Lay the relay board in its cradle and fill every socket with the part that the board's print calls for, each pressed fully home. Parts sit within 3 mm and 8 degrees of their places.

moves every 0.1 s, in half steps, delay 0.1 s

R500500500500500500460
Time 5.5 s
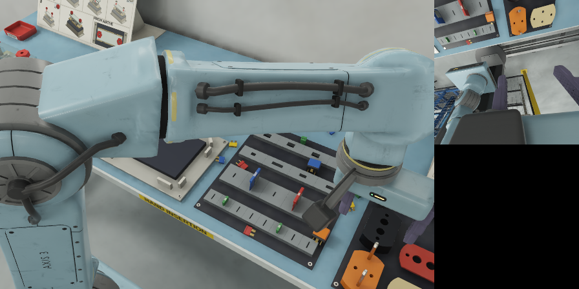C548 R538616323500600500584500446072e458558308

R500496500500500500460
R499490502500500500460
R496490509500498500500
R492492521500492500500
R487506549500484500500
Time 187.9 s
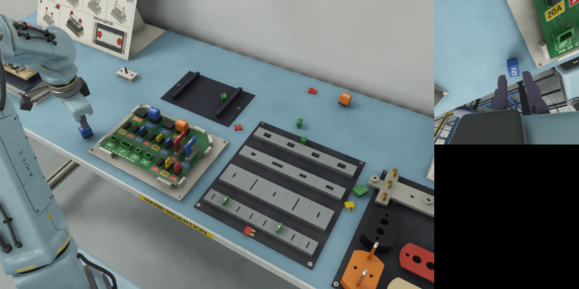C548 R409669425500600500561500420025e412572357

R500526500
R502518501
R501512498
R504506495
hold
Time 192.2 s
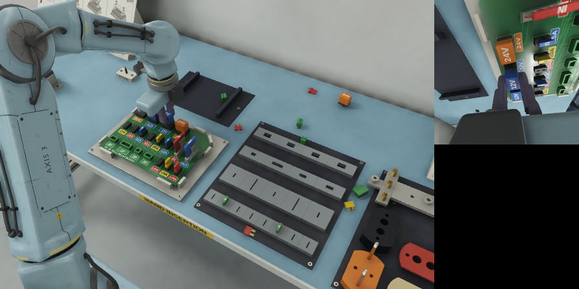C548 R464666425501600500446500416019e425575366

R498506499
R497508500
R497508500
R497510500
R499512502
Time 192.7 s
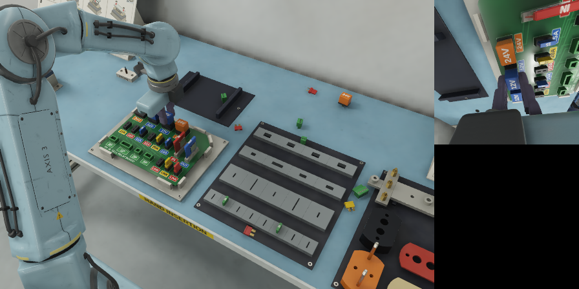C548 R464666425501600499446500416019e425575366

hold
R499514502
R497518500
R497520500
R497518500
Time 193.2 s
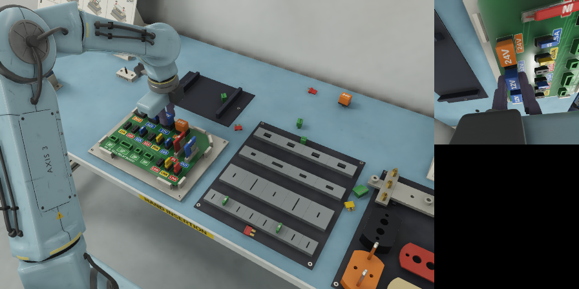C548 R464668425501600499446500416019e425575367

R497516500
hold
hold
R499500502
hold
hold
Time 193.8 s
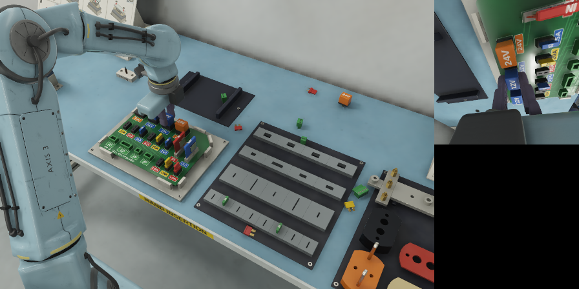C548 R464668426501600499446500416019e425575367

hold
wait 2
R497502500500500500514
R497502500500500500506
hold
hold
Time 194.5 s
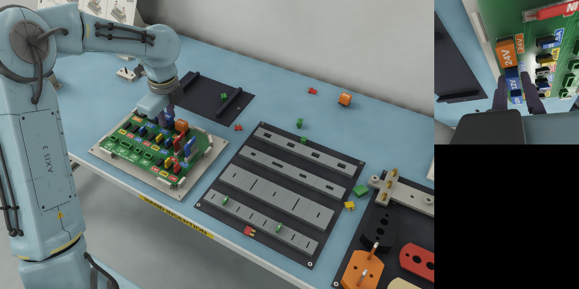C548 R464668426501600499446500416025e425575367

R500496500
R502486501
R503470502
R504454501500502500500
R514454498507510500500
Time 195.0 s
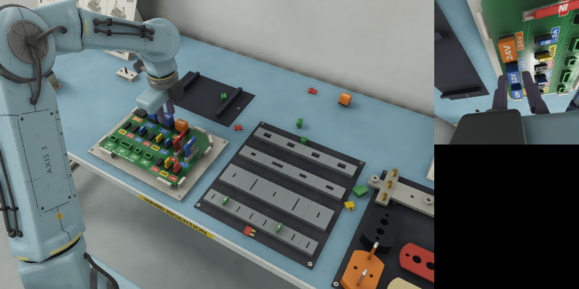C548 R465661426501600500444500417025e426574364

R535470496518520503500
R563486491530534507500
R591496487543550512500
R604500482550558519500
R603502480551556525500
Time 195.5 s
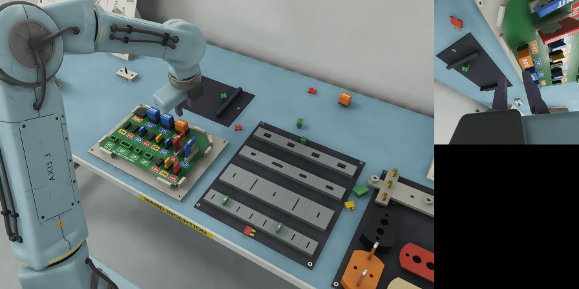C548 R483658423497595530419515444025e436568356

R597500481547552527500
R590508481543548529500
R582526485542542530500e573516511
R570542489535532527500
R550552492523522519500
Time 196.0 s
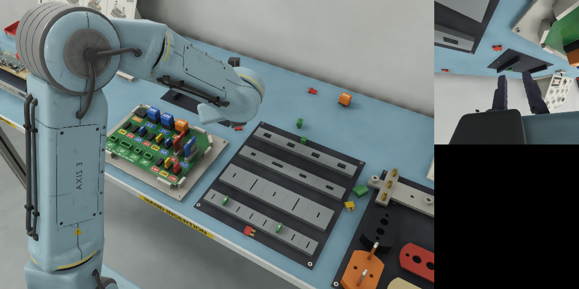C548 R505663419494575565401504486025e456570356

R526548494513512509500
R508532499
R503516500
hold
R500502500
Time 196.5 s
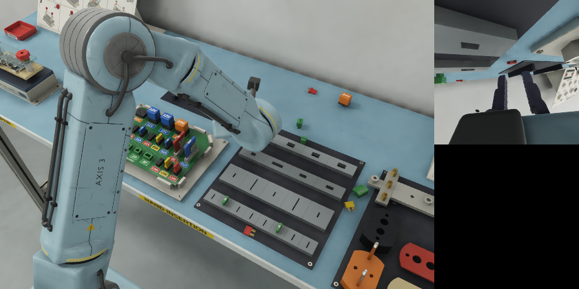C548 R509670419495571570400500492025e461574360

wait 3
R499502502
R499506504
R499512512
R499518519
R498520523
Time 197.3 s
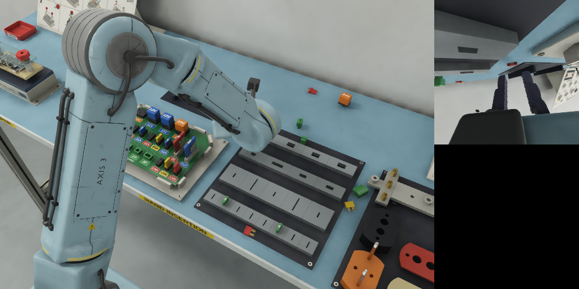C548 R509672421495571570400500492025e462575363

R498520523500498500500
R499518519
R498514513
R494508505
R494506501
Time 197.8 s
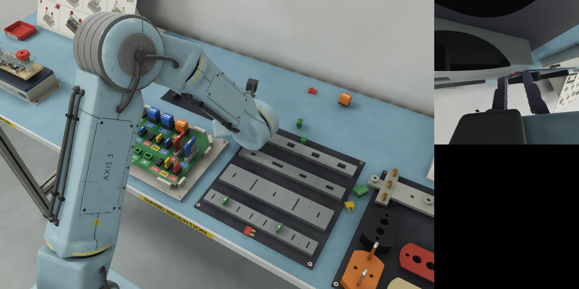C548 R508677425494571570400500491025e463579367

R496502499
hold
hold
R500502500500500500476
hold
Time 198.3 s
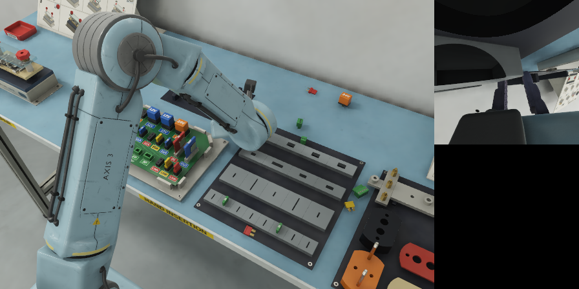C548 R507677425494571570400500491024e462579367

hold
hold
hold
hold
hold
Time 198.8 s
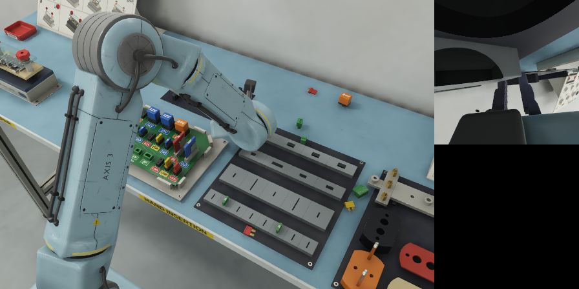C548 R507677425494571570400500491018e462579367

hold
R502492501
R500476500
R494446501497500498500
R487422501493498493500
R467420498481492482500
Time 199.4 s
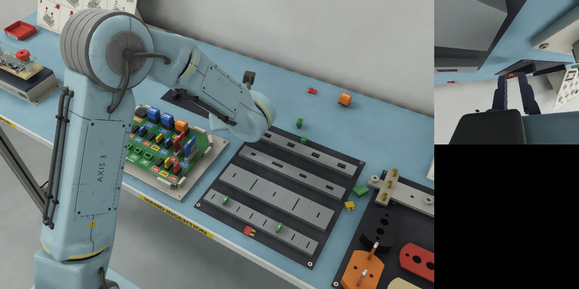C548 R506666425495573568401503490018e457573361

R450434494469486471500
R443458493464484464500
R444484492463484466500
R446500493463484469500
R446502493462484470500
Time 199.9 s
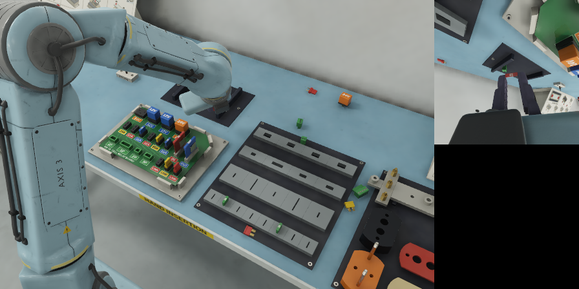C548 R492657423511589544407525472018e437566354

R444502492458482470500
R440502491455480470500
R439500488454480472500
R433500486449478471500
R416498484435472468500
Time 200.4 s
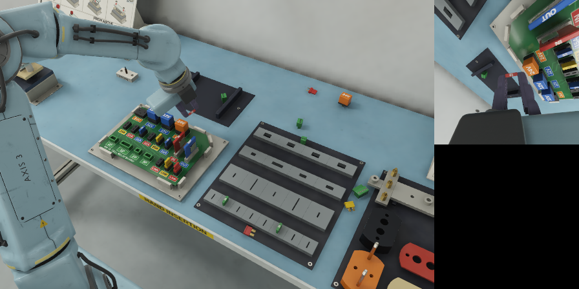C548 R476657420531595510424531443018e413573359

R401498483421468465500
R406508484423472469500
R422522485435478478500
R448536490453486486500
R471542496473494493500
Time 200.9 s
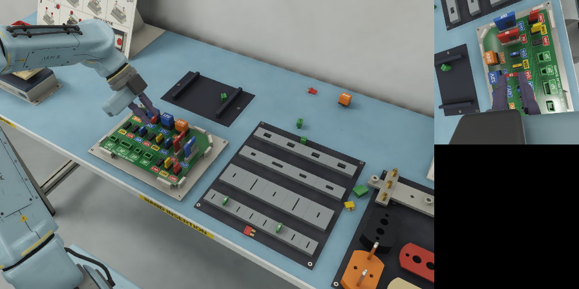C548 R454660417555577467445504416018e390589367

R491534499
R497520500497500500500
hold
R500502500
hold
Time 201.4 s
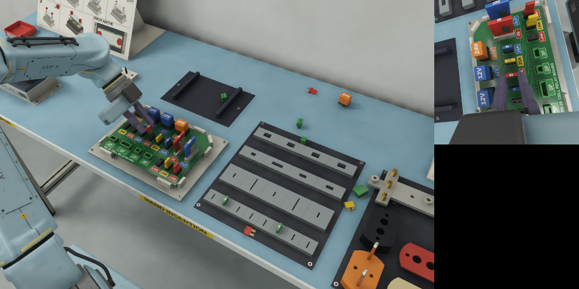C548 R453665416556575464446500416018e389593370

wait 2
R500502500
R498506499
R498510499
R500510500
R502508501
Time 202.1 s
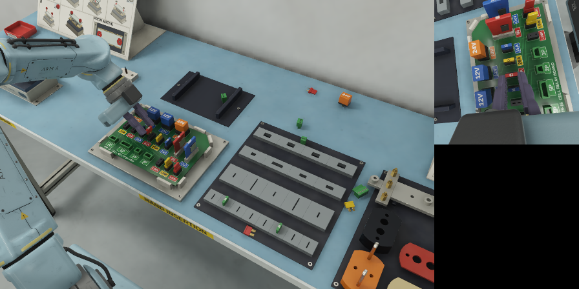C548 R453667416556575464446500416018e388594370

R502506501
R500506500
R499506502
R499506502
R498508499
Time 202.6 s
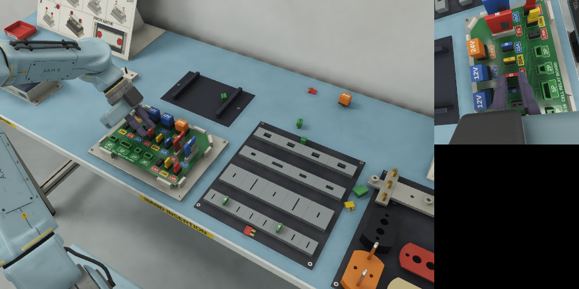C548 R453668417556574464446500416018e388594371

R498510499
R500512500
R500514500
R500514500
R498512499
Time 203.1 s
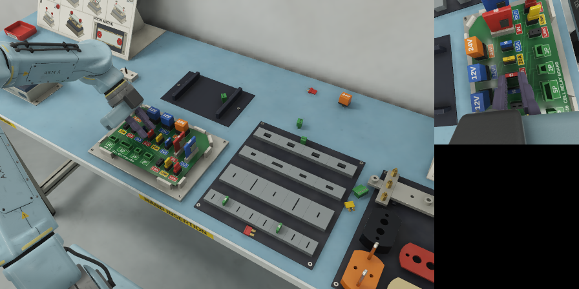C548 R453669416556574464446500416018e388595372

R500500500500500500500
hold
hold
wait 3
R499500502502500501515
R499500502500500503506
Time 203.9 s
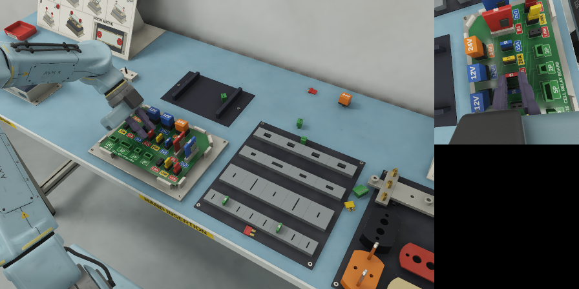C548 R453669416556574464446500416018e388595371

hold
hold
hold
R502490501
R504476501
R506448499503502500500
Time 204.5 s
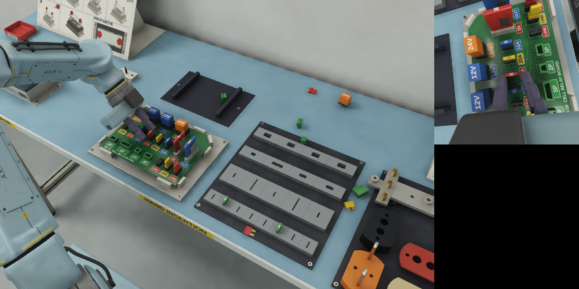C548 R454668417556575464446500416024e389593371

R512424497506506499495
R538422495514514501500
R571436494522522504500
R601466489531532505500
R623488487538542505500
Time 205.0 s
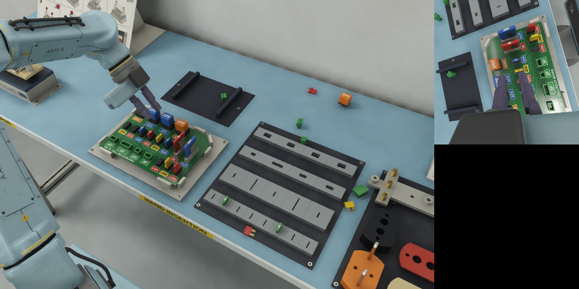C548 R465651416550580468436509424019e400584367

R629500485540546509500
R631502483539548511500
R632502482536552511500
R633504483535552513500
R632508484532552513500
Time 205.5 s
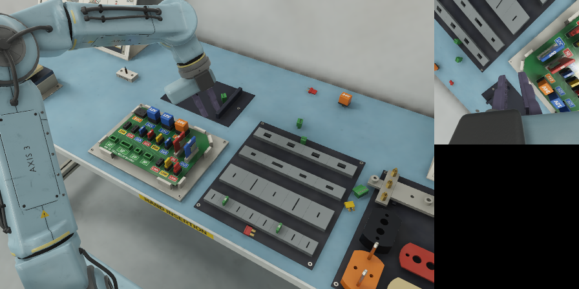C548 R500651412530593480408522467019e425581374

R630510488528550515500
R629510492526550519500
R623510493526550519500
R611522496520546517500
R593538498516540516500
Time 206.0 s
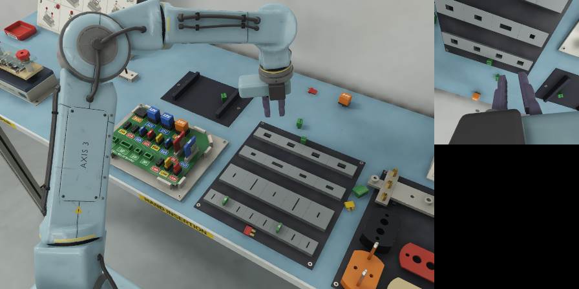C548 R534653409508600495402509517019e458590380

R564550500511526513500
R533550499505514506500
R510540500
R502524501
R498508499
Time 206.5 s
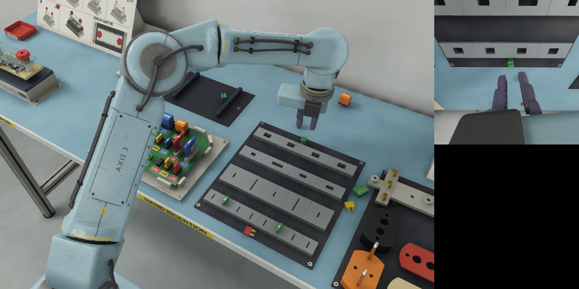C548 R546664408500600500406500535019e470597383

hold
hold
hold
hold
R500502500500502500500
R500504500
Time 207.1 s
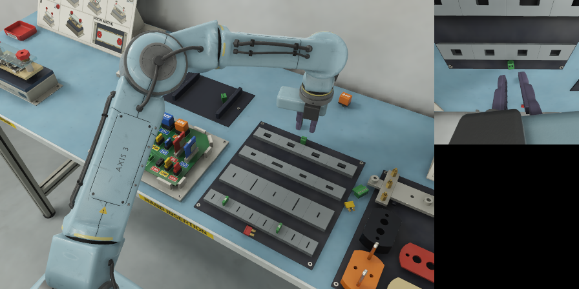C548 R546665408500600500406500535019e469597383

R500514500500502500500
R503522500500502500500
R502528501
R500530500
R500526500
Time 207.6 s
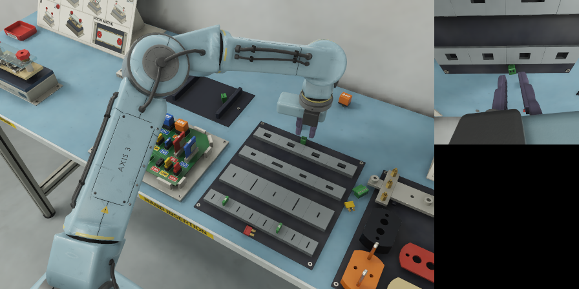C548 R546671408500600500407500536019e470600385

R500520500
R497512500
R494504501
R496500502
hold
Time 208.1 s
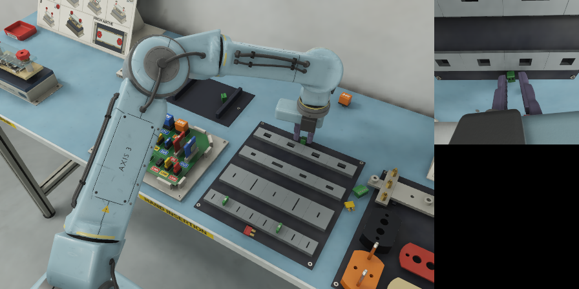C548 R545673408500600500407500536019e469601386

R500500500500500500481
hold
R500500500
hold
hold
hold
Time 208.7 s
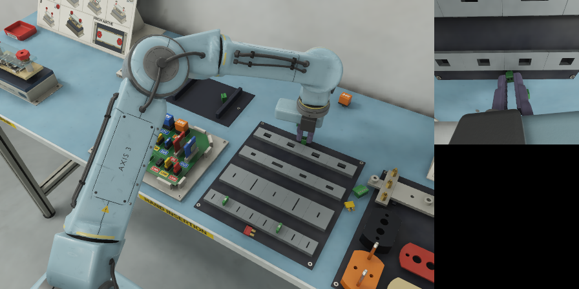C548 R545673408500600500407500536011e469601386

hold
hold
R500490500
R497474500
R493444500500496500500
R483420500500488500500
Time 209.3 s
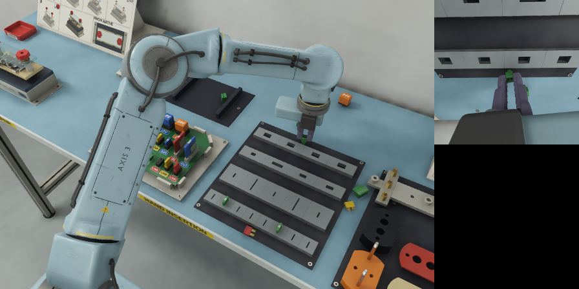C548 R545669408500600500407501536011e468598384

R460420498500466500500
R434438496500444500500
R409468496499424502500
R390490495499406502500
R380500495499398502500
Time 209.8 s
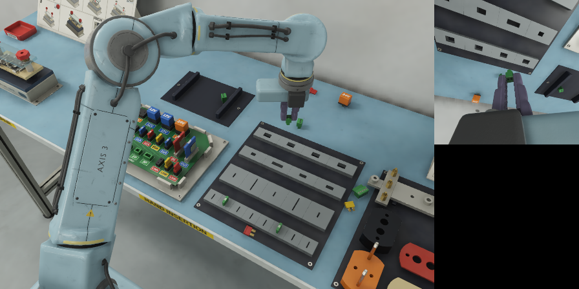C548 R528654407500600501401500488011e455580372

R374500493500396500500
R370500495500396500500
R372500496497398500500
R376498497497396500500
R383498495500396500500
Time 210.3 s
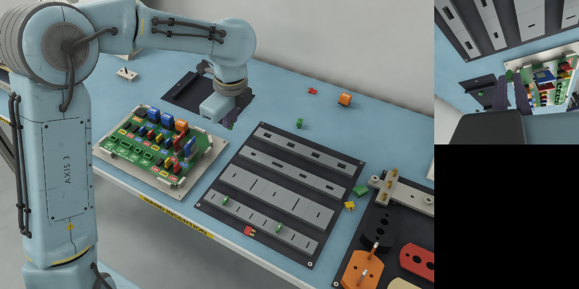C548 R494654406500600500454500411011e441566353

R387498490500398500500
R388500488499398502500
R383502492499398502500
R379506497500400500500
R386514497500410500500
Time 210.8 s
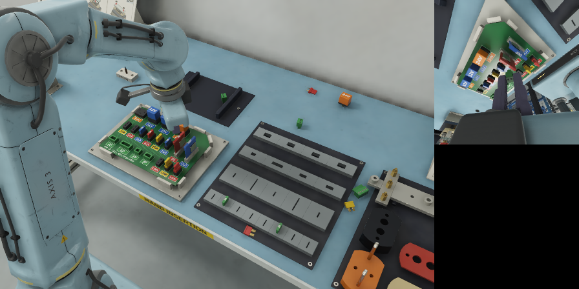C548 R463654404500600500546500411011e436560338

R405526498500424500500
R438536500500450500500e481504513
R464540501500474500500e482508524
R486532502499490502500
R497518500
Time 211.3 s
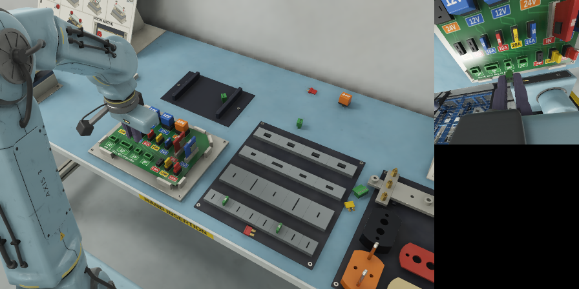C548 R445662403500600500584500445011e432561341

R500506500
R500502500
hold
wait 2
R500502500
R502506501501500498500
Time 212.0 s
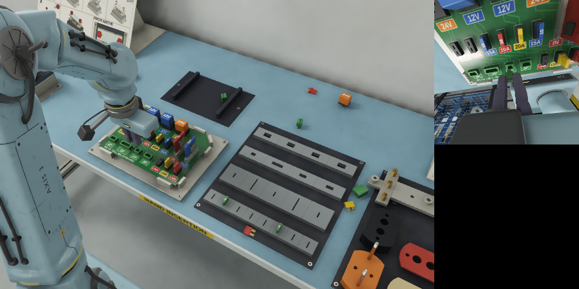C548 R445664404500600500584500446011e432561342

R502508501
R502510501
R502510501
R500508500
R500504500
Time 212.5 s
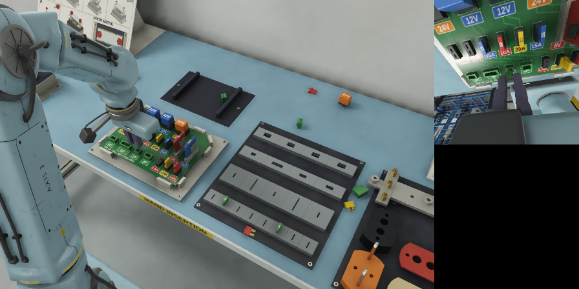C548 R445666404500600500584500446011e432562343

R500504500
R503506500
R501506498
R501506498
R500508500
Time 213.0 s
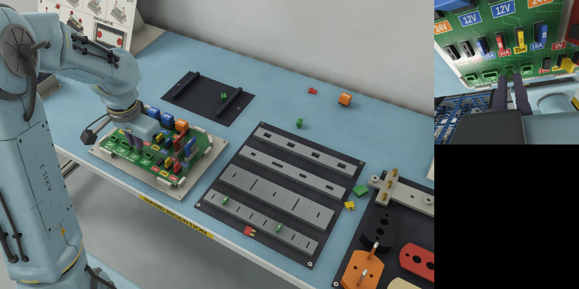C548 R445667404500600500584500446011e432562344

R500510500
R500512500
R500516500
R498518499
R498516499
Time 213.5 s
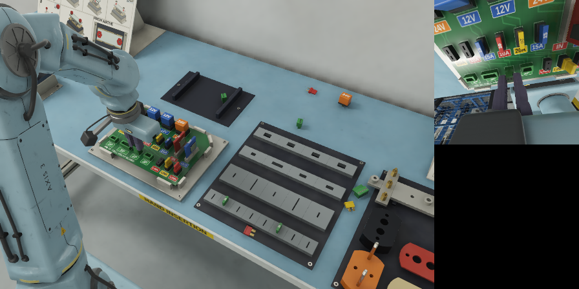C548 R445668404500600500584500445011e432562345

R500500500
hold
hold
hold
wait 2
R500500500500500500514
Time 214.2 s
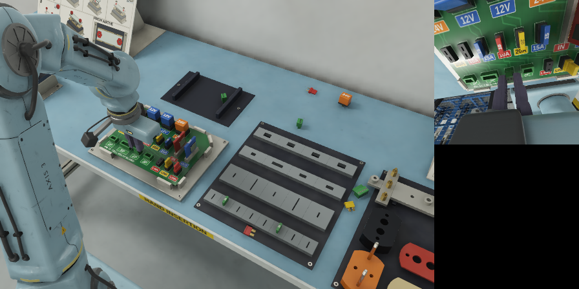C548 R445668404500600500584500446011e432562345

R500500500500500500506
hold
hold
hold
R498492499
R498482499
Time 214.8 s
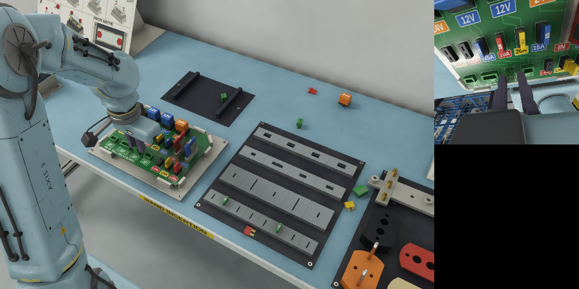C548 R445668404500600500584500446017e432562344

R507466497500506500500
R519452494498512499506
R552456483494528498500
R586472473488548496500
R615490464485566494500
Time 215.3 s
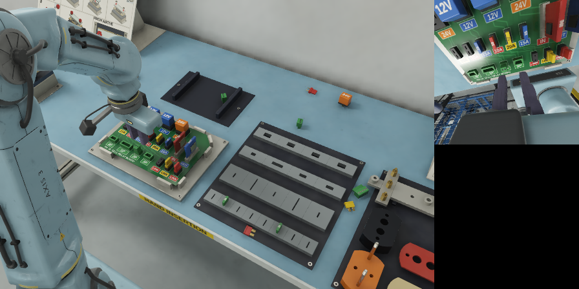C548 R453658401501600497574497433023e435560339

R628502459484574491500
R638506456482578487500
R641502459482578484500
R640498463484576481500
R643496465485578477500e531538574
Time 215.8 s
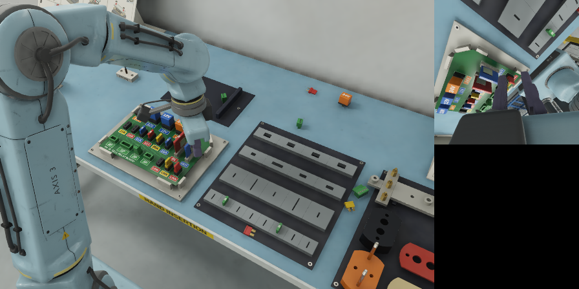C548 R489658390504598480512479403023e442565351

R642498464484578474500e535548582
R639502462484576471500
R635504459486574468500
R632502460487574466500
R633500463487572463500
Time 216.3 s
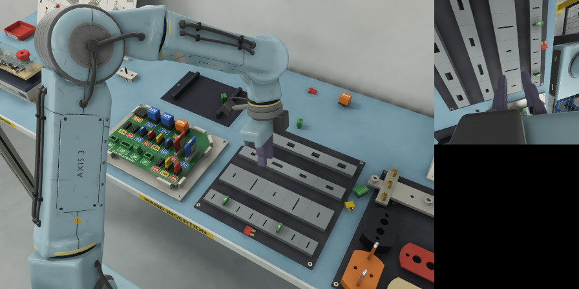C548 R530658379508592461434475430023e456580372

R633500465488570462500
R621508469490562463500
R607522471490554466500
R577532479494538474500
R547538487497520483500
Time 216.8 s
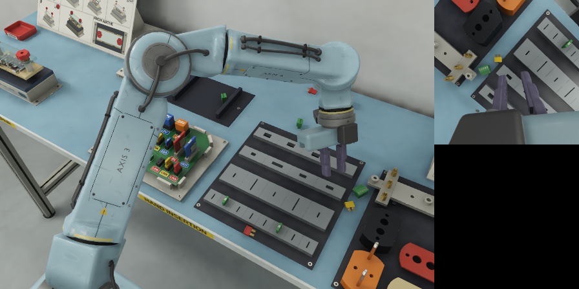C548 R559661372510584447403495474023e476602383

R522528494499508492500
R507518500
R500508500
hold
hold
